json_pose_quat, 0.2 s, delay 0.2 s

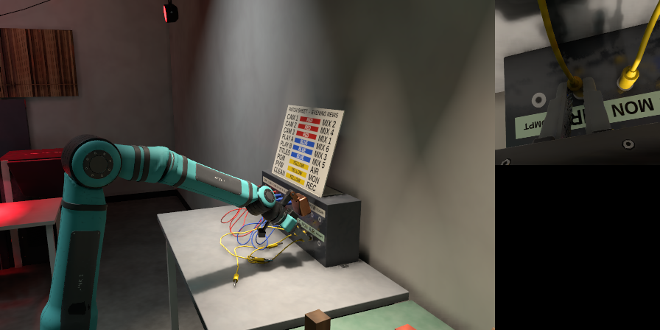R 781 308 78, 73 13 -68, -19 98 0, 14. Camera 386 -944 604, 15 97 -20, 99 -16 -1
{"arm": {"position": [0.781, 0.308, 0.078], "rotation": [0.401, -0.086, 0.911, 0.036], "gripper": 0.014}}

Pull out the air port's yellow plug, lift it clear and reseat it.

{"arm": {"position": [0.743, 0.299, 0.086], "rotation": [0.397, -0.087, 0.913, 0.036], "gripper": 0.000}}
